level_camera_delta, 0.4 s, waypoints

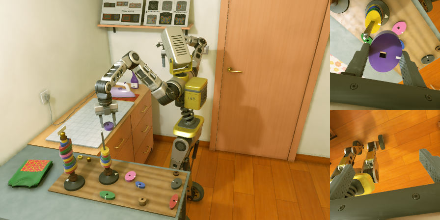R 5 638 1974, 0 100 0, 41 0 91, 110. L -303 686 1139, 0 100 0, 95 0 32, 50. Base. Camera 1894, -1 47 88, 100 2 0

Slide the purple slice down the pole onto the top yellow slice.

R500500500 L491501499500501500499 B500500500
